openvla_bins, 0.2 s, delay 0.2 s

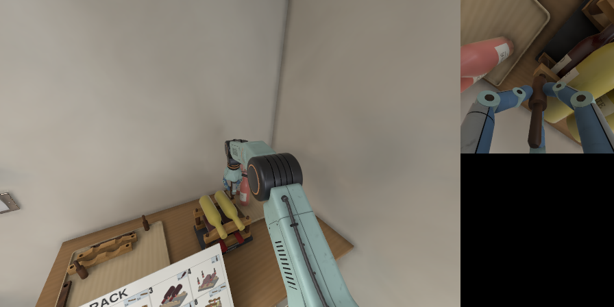R 12 183 860, -2 82 57, -80 33 -50, 18, tips 0 -15 145, 16 8 148, -15 10 148. Base. Camera 743, 0 -90 -44

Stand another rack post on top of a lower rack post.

128 132 130 127 128 128 6 128 128 128 128 128 128 128 128 128 128 128 128
